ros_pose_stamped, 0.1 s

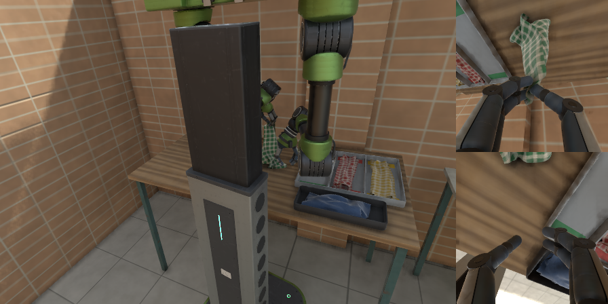R 336 -25 126, 3 1 -100, 69 -73 2, 33, tips 0 -25 145, 12 24 146, -12 24 147. L 479 134 251, 38 -8 -92, 19 98 -1, 0, tips 0 4 142, 12 -7 145, -12 -6 145. Base. Camera -681 -432 771, 71 53 -47, 56 -83 -8
right_pose: {position: {x: 0.3363, y: -0.0251, z: 0.1256}, orientation: {x: 0.929, y: 0.369, z: 0.017, w: 0.002}}
right_gripper: {position: 0.0327}
right_thumb: {thumb_x: 0.0000, thumb_y: -0.0255, thumb_z: 0.1453}
right_index: {index_x: 0.0115, index_y: 0.0244, index_z: 0.1465}
right_middle: {middle_x: -0.0115, middle_y: 0.0243, middle_z: 0.1466}
left_pose: {position: {x: 0.4787, y: 0.1337, z: 0.2512}, orientation: {x: 0.093, y: 0.976, z: -0.021, w: 0.196}}
left_gripper: {position: 0.0000}
left_thumb: {thumb_x: 0.0000, thumb_y: 0.0045, thumb_z: 0.1415}
left_index: {index_x: 0.0115, index_y: -0.0070, index_z: 0.1450}
left_middle: {middle_x: -0.0115, middle_y: -0.0059, middle_z: 0.1447}
base: {forward: 0.0000, left: 0.0000, turn_left: 0.000}

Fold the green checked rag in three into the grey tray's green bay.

right_pose: {position: {x: 0.3409, y: -0.0179, z: 0.1241}, orientation: {x: 0.925, y: 0.379, z: 0.018, w: 0.006}}
right_gripper: {position: 0.0325}
right_thumb: {thumb_x: 0.0000, thumb_y: -0.0254, thumb_z: 0.1453}
right_index: {index_x: 0.0115, index_y: 0.0239, index_z: 0.1470}
right_middle: {middle_x: -0.0115, middle_y: 0.0241, middle_z: 0.1466}
left_pose: {position: {x: 0.4970, y: 0.1498, z: 0.2282}, orientation: {x: 0.085, y: 0.983, z: -0.014, w: 0.163}}
left_thumb: {thumb_x: 0.0000, thumb_y: -0.0113, thumb_z: 0.1326}
left_index: {index_x: 0.0115, index_y: 0.0078, index_z: 0.1383}
left_middle: {middle_x: -0.0115, middle_y: 0.0079, middle_z: 0.1374}
base: {forward: 0.0000, left: 0.0001, turn_left: 0.000}
